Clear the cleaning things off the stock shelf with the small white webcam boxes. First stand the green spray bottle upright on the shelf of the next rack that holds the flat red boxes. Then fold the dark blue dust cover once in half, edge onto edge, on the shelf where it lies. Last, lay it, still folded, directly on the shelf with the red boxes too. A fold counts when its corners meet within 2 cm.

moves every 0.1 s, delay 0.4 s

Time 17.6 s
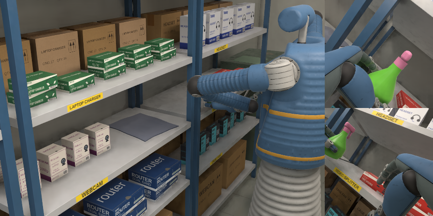C522 R646724902434575510426433511090t527517698i537632700m507633700r478634694e743594882 L583712845488527596599514508091t526488698i537372699m507371699r478376693e544660732

L441498535499487500500
L441499533499489500500
L439499530499490499500e518504515
L438500528498491499500e518504514
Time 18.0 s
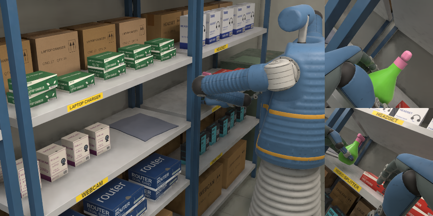C522 R646724902434575510426433511090t527517698i537632700m507633700r478634694e743594882 L568712862475527593597513523091t526488698i537372699m507371699r478376693e551662738

L436500526498491499500
L436500526498492499500
L438500525498492499500
L444501522498493499500
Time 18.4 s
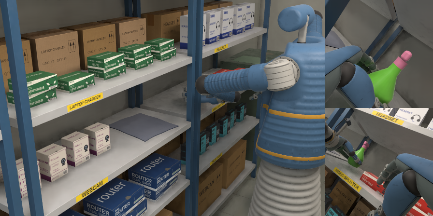C522 R646724902434575510426433511090t527517698i537632700m507633700r478634694e743594882 L548713875462528588593513535091t526488698i537372699m507371699r478376693e556662743

L456505516498494499500
L470510510499496499500
L483514504t500477499m500507499r502504499
L492514500
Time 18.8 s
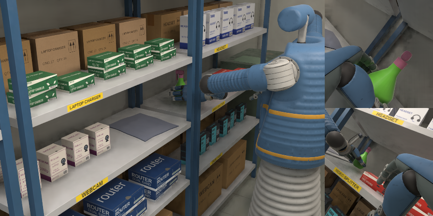C522 R646724902434575510426433511090t527517698i537632700m507633700r478634694e743594882 L524715886453530583588513545091t527488698i537372699m507371699r478376693e565663749

L497509497
hold
hold
hold
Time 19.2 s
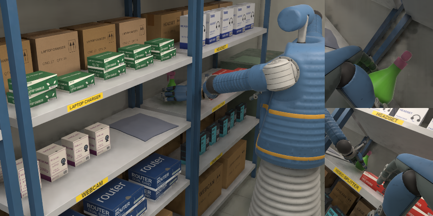C522 R646724902434575510426433511090t527517698i537632700m507633700r478634694e743594882 L514719891450531581587513548091t526488698i537372699m507371699r478376693e571665753

L501498498t500482499i500509500m500505499r500502500
Lt500494500i500503500m500502500r500501500
Lt500501500i500499500m500499500r500499500
Lt500502500i500498500m500498500r500498500
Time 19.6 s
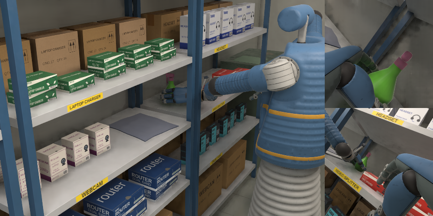C522 R646723902434575510426433511090t527517698i537632700m507633700r478634694e743594882 L513722891450531581586513548091t526488698i537372699m507371699r479376693e574667753

Lt500503500i500497500m500497500r500496500
Lt500503500i500496500m500496500r500496500
Lt500510500i500485500m500485500r500480500
Lt500510500i500483500m500483500r500478500
